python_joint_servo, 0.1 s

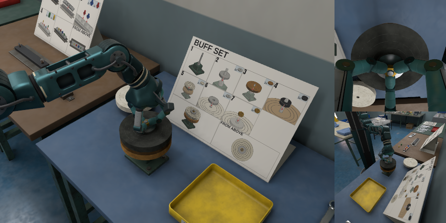R joints -13 18 82 -14 -62 -160, 540 77 139, -1 -2 -100, -100 9 1, 12, tips 0 -15 134, 13 7 135, -12 7 135. Torso joints 843. Base. Camera 384 -525 726, 26 71 -65, 94 -33 2
arm.servo_j([-0.220, 0.307, 1.427, -0.238, -1.083, -2.795])
arm.gripper.move(0.012)
arm.move_thumb(0.000, -0.015, 0.134)
arm.move_index(0.013, 0.007, 0.135)
arm.move_middle(-0.012, 0.007, 0.135)
torso.move(0.843)
base.move(0.000, 0.000, 0.000)

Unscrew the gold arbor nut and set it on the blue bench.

arm.servo_j([-0.200, 0.293, 1.453, -0.170, -1.063, -2.885])
arm.gripper.move(0.000)
arm.move_thumb(0.000, 0.002, 0.122)
arm.move_index(-0.011, -0.005, 0.113)
arm.move_middle(0.011, -0.005, 0.114)
